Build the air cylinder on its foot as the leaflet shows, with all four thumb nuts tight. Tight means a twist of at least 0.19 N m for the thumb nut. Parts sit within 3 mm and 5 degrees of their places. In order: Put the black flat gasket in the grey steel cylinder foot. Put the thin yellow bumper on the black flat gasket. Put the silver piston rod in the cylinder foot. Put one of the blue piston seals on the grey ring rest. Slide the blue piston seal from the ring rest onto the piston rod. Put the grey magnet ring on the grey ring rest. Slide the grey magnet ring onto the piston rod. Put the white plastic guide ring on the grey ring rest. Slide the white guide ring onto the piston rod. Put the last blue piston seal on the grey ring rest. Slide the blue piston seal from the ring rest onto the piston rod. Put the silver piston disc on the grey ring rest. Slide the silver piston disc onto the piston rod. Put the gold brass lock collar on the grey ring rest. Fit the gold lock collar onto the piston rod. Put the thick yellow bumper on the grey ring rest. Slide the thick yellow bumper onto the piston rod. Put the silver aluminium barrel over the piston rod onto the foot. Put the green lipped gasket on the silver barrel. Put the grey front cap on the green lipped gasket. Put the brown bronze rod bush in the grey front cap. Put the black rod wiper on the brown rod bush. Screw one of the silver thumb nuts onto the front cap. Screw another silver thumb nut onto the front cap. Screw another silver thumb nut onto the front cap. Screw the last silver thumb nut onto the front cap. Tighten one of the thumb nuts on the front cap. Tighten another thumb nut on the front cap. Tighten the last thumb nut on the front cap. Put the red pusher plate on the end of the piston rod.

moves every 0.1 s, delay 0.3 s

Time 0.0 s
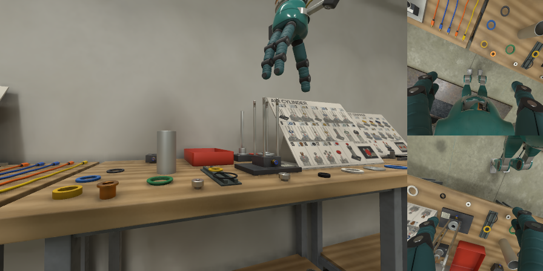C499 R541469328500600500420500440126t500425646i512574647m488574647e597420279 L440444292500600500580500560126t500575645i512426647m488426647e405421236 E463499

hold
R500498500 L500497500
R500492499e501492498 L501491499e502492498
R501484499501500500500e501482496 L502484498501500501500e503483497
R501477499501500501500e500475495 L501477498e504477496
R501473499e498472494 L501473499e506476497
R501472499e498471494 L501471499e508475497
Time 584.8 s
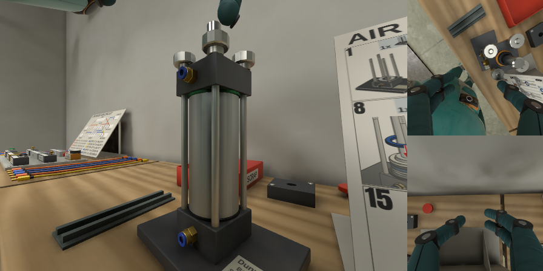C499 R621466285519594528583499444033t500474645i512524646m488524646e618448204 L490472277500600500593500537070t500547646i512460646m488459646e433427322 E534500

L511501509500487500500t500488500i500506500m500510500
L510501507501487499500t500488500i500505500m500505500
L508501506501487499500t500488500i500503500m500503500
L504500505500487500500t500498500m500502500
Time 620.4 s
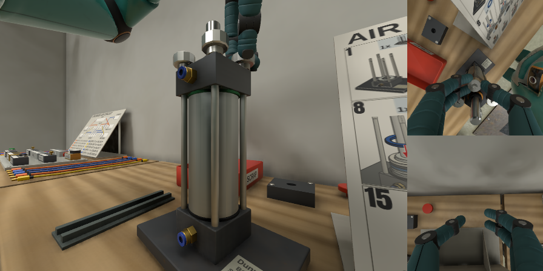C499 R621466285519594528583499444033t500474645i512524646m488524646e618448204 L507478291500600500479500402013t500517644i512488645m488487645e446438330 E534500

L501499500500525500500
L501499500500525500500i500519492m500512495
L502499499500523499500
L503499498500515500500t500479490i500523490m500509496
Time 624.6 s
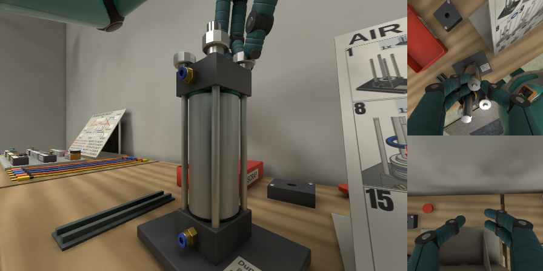C499 R621466285519594528583499444033t500474645i512524646m488524646e618448204 L507478291500600500522500402013t500517644i512486646m488486646e443433327 E534500

L501499500500521500500e502502501
L502500499500515499500i500521491m500515494
L503499499500510499500
L503499499499509500500t500479490i500522490m500512494
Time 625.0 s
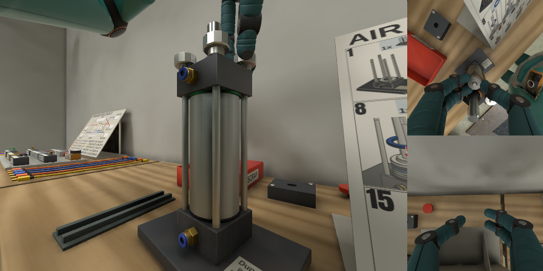C500 R621466285520594528583499444033t500474645i512524646m488524646e618448204 L506478291500600500490500400013t500517644i512485646m488490645e444435328 E534500

L503499498499509500500
L503499498500509500500
L503499498500513499500
L503499498500520499500
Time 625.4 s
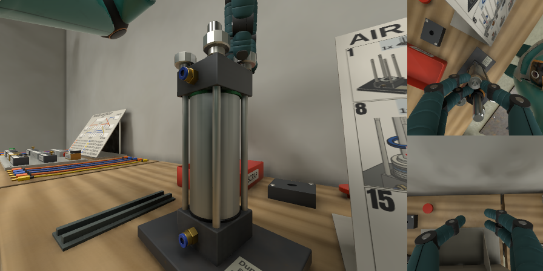C500 R621466285520594528583499444033t500474645i512524646m488524646e618448204 L506478291500600499477499403012t500517644i512484646m488490645e444436329 E534500

L502500499500520500500
L502499499500515500500
L502499499499511500500
L502499499499509500500e501500500
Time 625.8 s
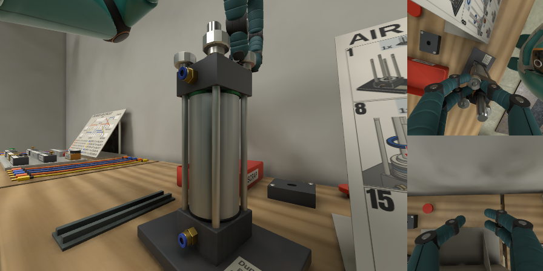C500 R621466285519594528583499444033t500474645i512524646m488524646e618448204 L506478291500600500455500411012t500517644i512485646m488490645e445438330 E534500

L502499499500509500500
L502499499500509499500
L502499499500509499500
L502499499500509500500i500523490m500511496
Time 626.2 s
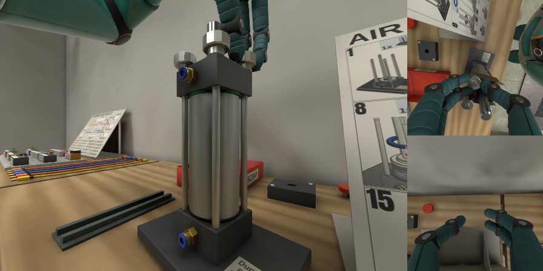C500 R621466285520594528583499444033t500474645i512524646m488524646e618448204 L506478291500600500444499417012t500517644i512485646m488490645e446439330 E534500

L503499498500509500500
L503499498500509500500m500508497
L503499498499509500500
L503499497499509500500
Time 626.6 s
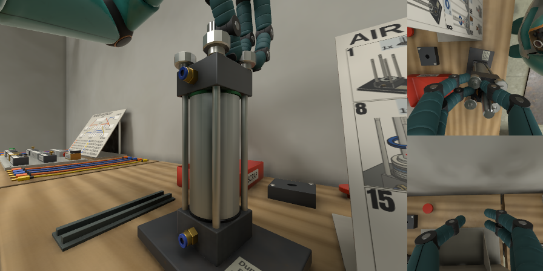C500 R621466285520594528583499444033t500474645i512524646m488524646e618448204 L506478291500600500434500425011t500517644i512484646m488493644e446440330 E534500

L503499497500507499500
Li500525489m500506497
hold
hold
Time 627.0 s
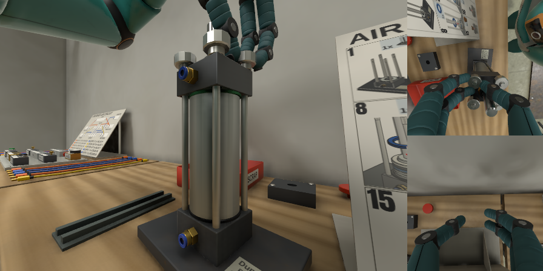C500 R621466285520594527583499444033t500474645i512524646m488524646e618448204 L506478291500600500426500433010t500516644i512484646m488494644e447441331 E534500

L501500499500500500500
hold
hold
Lm500504498
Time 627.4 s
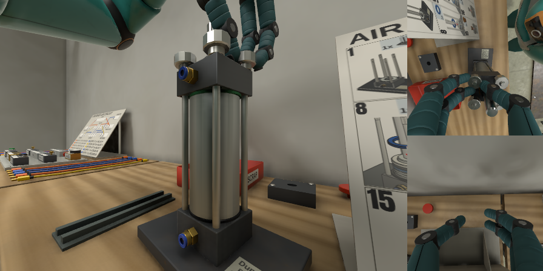C500 R621466285520594528583499444033t500474645i512524646m488524646e618448204 L506478292500600500426500433010t500516644i512484646m488494644e446441331 E534500

L500500500500500500500
hold
Lt500481491i500523491m500510495
hold
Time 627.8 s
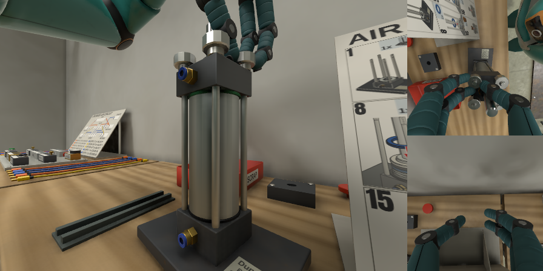C500 R621466285519594528583499444033t500474645i512524646m488524646e618448204 L506478292500600500426500433008t500514643i512484646m488495643e446441331 E534500

L500500500
hold
hold
Lt500480490i500524490m500508496
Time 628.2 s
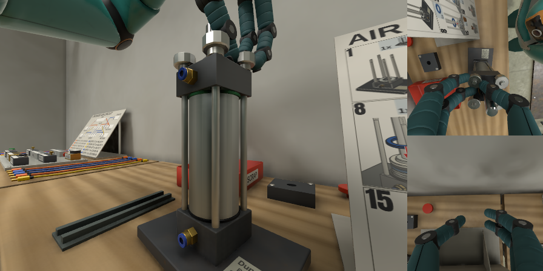C499 R621466285519594528583499444033t500474645i512524646m488524646e618448204 L505478292500600500426500433008t500515643i512483647m488496643e446441331 E534500

hold
L502500499t500489496i500513496m500504498
L503500497t500500501i500501500m500501500
L504500496499490500500t500501500i500499500m500499500
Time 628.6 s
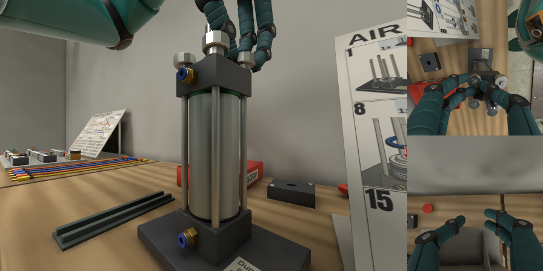C499 R621466285519594528583499444033t500474645i512524646m488524646e618448204 L505478292500600500426500433008t500515643i512483647m488496643e446441331 E534500

L504501496499470500500t500502500i500497500m500498500
L504501497499456500500t500502499i500497500m500497500e495489495
L503500497500452500500e494487494
L503500497500451500500m500500499
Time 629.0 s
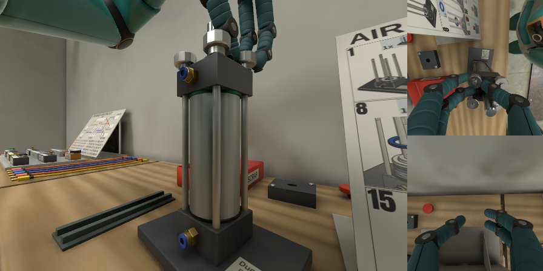C500 R621466285520594527583499444033t500474645i512524646m488524646e618448204 L506478291500600500441500420014t500519645i512481647m488493644e446440330 E534500

L502500498500451500500t500499499m500503498
L502500499500462500500e495490495
L501500499500481500500m500507497
Lm500508497
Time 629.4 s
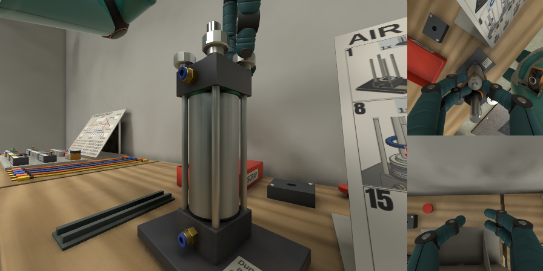C500 R621466285519594528583499444033t500474645i512524646m488524646e618448204 L506477291500600500508500400020t500520644i512479648m488486645e444435328 E534500

Lm500509497
Lt500498500m500510497
Lt500504502i500507499m500497502
Lm500495502
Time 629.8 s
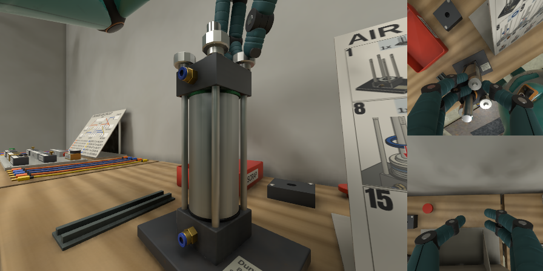C500 R621466285519594528583499444033t500474645i512524646m488524646e618448204 L506478291500600500525500403019t500520644i512479648m488488644e443433327 E534500

Li500507499
Lt500497500i500503499m500502500
Lt500486496i500510496m500510497
Lt500478490i500516492m500517493
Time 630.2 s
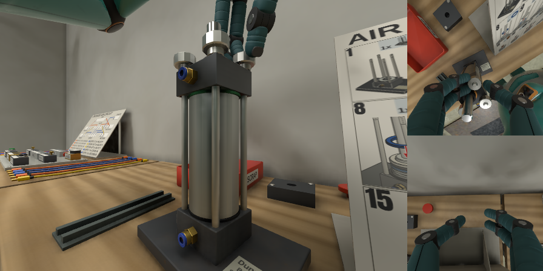C499 R621466285519594528583499444033t500474645i512524646m488524646e618448204 L507477291500600500525500403022t500523645i512484647m488484646e443433327 E534500

L501500499500504499500t500478490i500518492m500519492
L500499500500514499500t500480491
L500499500500522500500i500518493
L500499500500525500500t500479490i500519492m500518492
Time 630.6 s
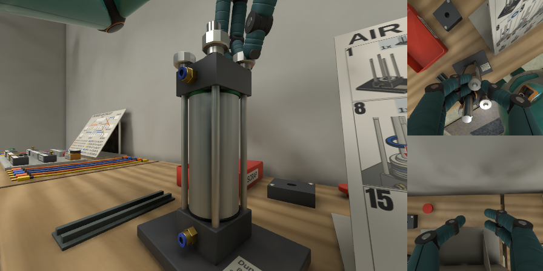C499 R621466285519594528583499444033t500474645i512524646m488524646e618448204 L507478291500600500523500403013t500517644i512486646m488487646e443434327 E534500

L501499500500522500500i500520491m500517493
L502499499500515500500t500478490i500522491m500515494
L503499499500510500500
L503499499499509499500t500479490i500523490m500512495e500500500
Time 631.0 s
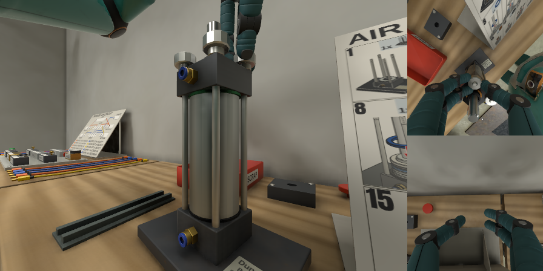C500 R621466285520594528583499444033t500474645i512524646m488524646e618448204 L506478291500600500491500400012t500517644i512485647m488491645e444436329 E534500

L503500499499509499500
L504500499500509500500
L504500498500509500500
L504500498500509500500
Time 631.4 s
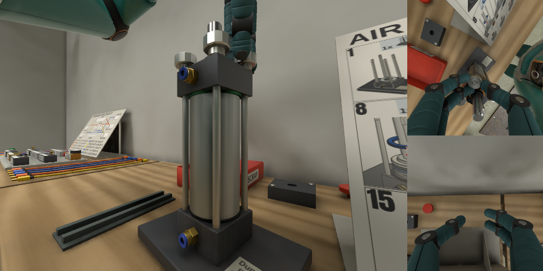C500 R621466285520594528583499444033t500474645i512524646m488524646e619448204 L506478291500600500477500403011t500517644i512484647m488493645e444437329 E534500

L504500498499509499500i500525488m500509495
L504500498499509499500
L504500498499509500500
L504500498500509500500
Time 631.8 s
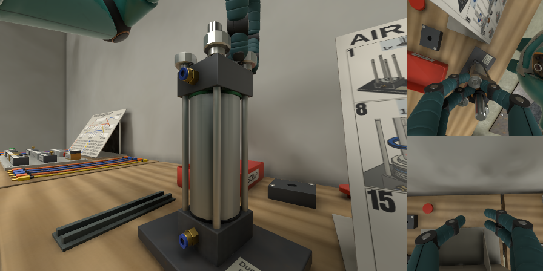C500 R621466285520594528583499444033t500474645i512524646m488524646e619448204 L506478291500600500465500406011t500517644i512483647m488493645e445438330 E534500

L504500498500509500500
L503500498500509500500
L503500499499509500500
L503500499499509499500
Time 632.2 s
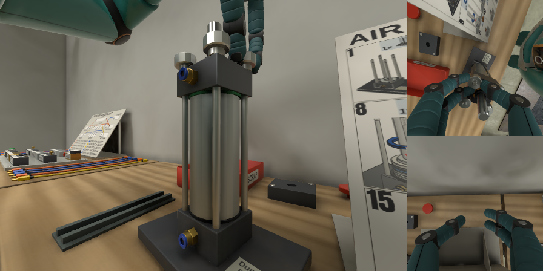C500 R621466285520594528583499444033t500474645i512524646m488524646e618448204 L506478291500600500454500411012t500517644i512484647m488491645e446439330 E534500

L503500498500509499500e502499499
L503499498500509500500
L503499498500512500500
L503500499500518500500
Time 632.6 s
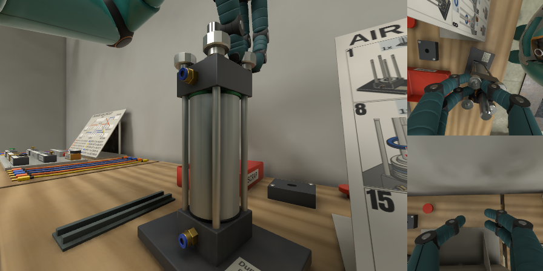C500 R621466285520594528583499444033t500474645i512524646m488524646e619448204 L506478291500600500444500417012t500517644i512484646m488491645e446440330 E534500

L503499499499519499500
L503499498499511499500m500507497
hold
Li500525488m500505498
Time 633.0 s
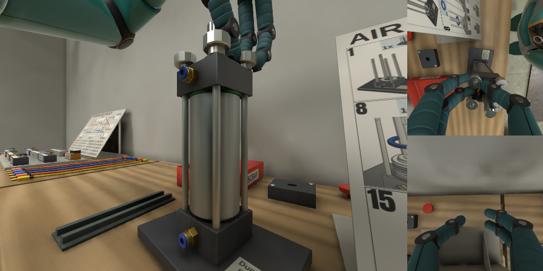C500 R621466285520594528583499444033t500474645i512524646m488524646e618448204 L506478292500600500427500432010t500516644i512484646m488495644e447441331 E534500

hold
Lt500488496i500515495m500503499
L504500496t500499500i500502500m500500499
Lt500501500i500499500m500499500
Lt500503500i500498500m500497500
L504501497500493500500t500504500i500497499m500496500
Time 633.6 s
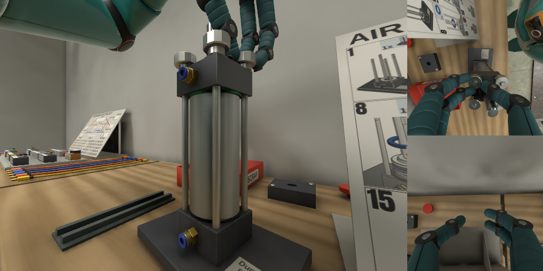C500 R621466285520594528583499444033t500474645i512524646m488524646e618448204 L506478292500600500425500433010t500517644i512484647m488495644e447442331 E534500

L504501496500477500500t500503500m500497500e499491496
L504500496500465500500m500497500e496488495
L504500497500460499500t500501500m500498500e496489495
L504500497500459499500e496490495
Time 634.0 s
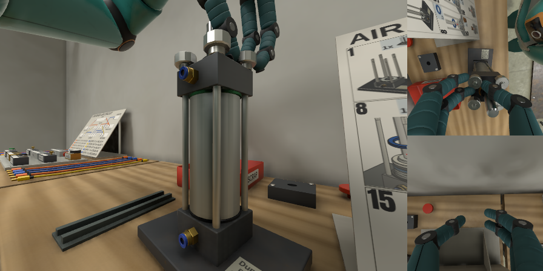C500 R621466285520594527583499444033t500474645i512524646m488524646e618448204 L506478291500600500431500427016t500520644i512481647m488492644e447440330 E534500

L502500498500459500500t500498500e496490495
L501500499500467500500t500497500m500504499
L501500499500483500500t500497500m500506498
Lt500497500m500507498
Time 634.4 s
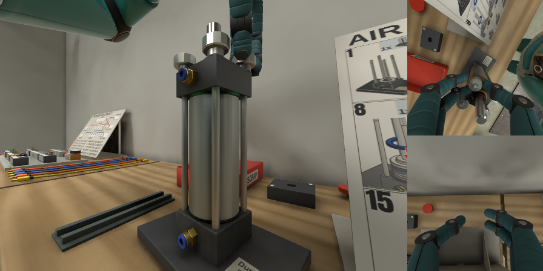C500 R621466285519594527583499444033t500474645i512524646m488524646e618448204 L507478291500600500483500401021t500521644i512480646m488486645e445436329 E534500

Lm500509497
L500500499500499500500t500497499m500510497
Lm500511496
Lt500497499m500512496
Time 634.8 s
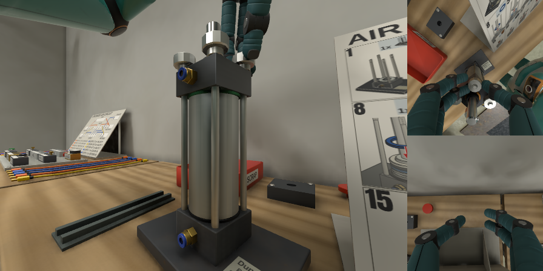C500 R621466285519594528583499444033t500474645i512524646m488524646e618448204 L507478291500600500505500400020t500519644i512480646m488485646e445435328 E534500

L499500499499502500500t500501500i500497501m500502498
L498500498499506499500t500503500i500497500m500499498
L498499498500506499500t500504500m500497499
L498499499500504500500t500504501m500497500
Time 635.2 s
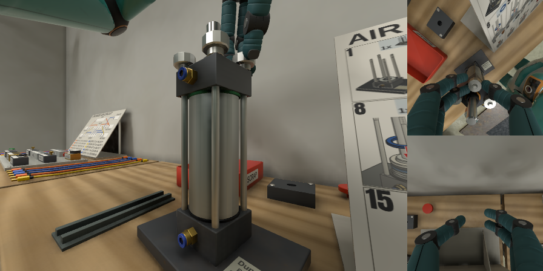C500 R621466285519594528583499444033t500474645i512524646m488524646e618448204 L507478291500600500504500400021t500520644i512479647m488485646e444435328 E534500

Lm500496501
Lm500496501
Lm500496501
Lm500497501
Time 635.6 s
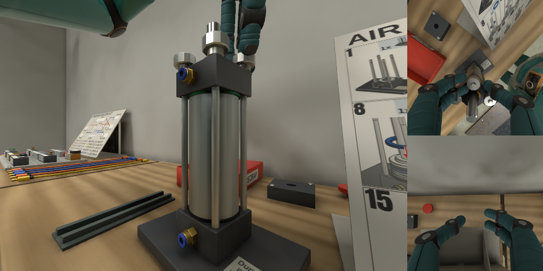C499 R621466285519594528583499444033t500474645i512524646m488524646e618448204 L506477290501600500497500400028t500524645i512477646m488481645e444435328 E534500

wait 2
L501501501t500493500i500507500m500507500
Lt500489500i500511500m500511500
Lt500497500i500501500m500502500
L500500501t500494498i500504499m500504499
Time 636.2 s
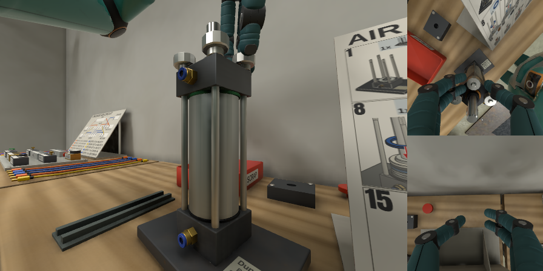C499 R621466285519594528583499444033t500474645i512524646m488524646e618448204 L506478290501600500497500400030t500524645i512477646m488477646e444436329 E534500

Lt500485493i500511496m500510496
Lt500476488i500518493m500517493
hold
Lt500476488i500517493m500517493
hold
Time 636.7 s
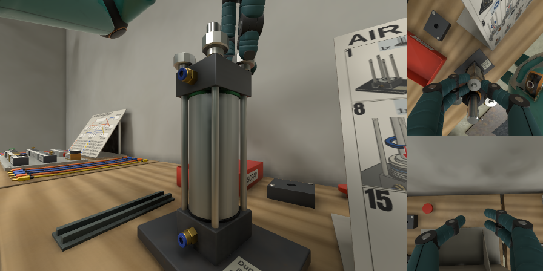C499 R621466285519594528583499444033t500474645i512524646m488524646e618448204 L507478291500600499497499400015t500517645i512485646m488485645e444436329 E534500

hold
L500499501500504500500
L500499501500508500500
L500499501500509500500
L500499500501510500500
L500499500500510500500
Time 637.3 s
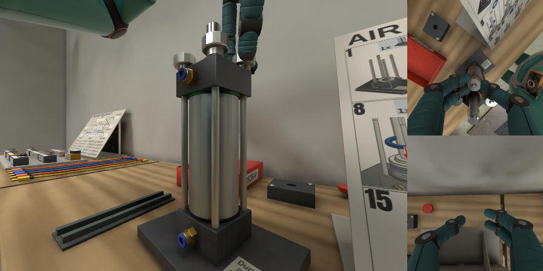C499 R621466285519594528583499444033t500474645i512524646m488524646e618448204 L507478291500600499492499400014t500517645i512485646m488486645e444436329 E534500

L500499500500510500500m500514494
L501499501500510500500e499499500
L501499501500510500500
L501500501500509499500
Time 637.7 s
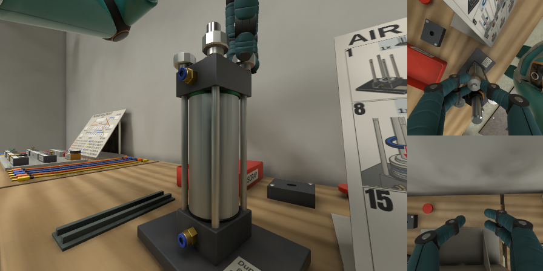C499 R621466285519594528583499444033t500474645i512524646m488524646e618448204 L506478291500600500477500403013t500516644i512485646m488486645e445437329 E534500

L501500501500509500500
L501500501500510500500
L501500500500510500500i500518492
L501500500500508500500
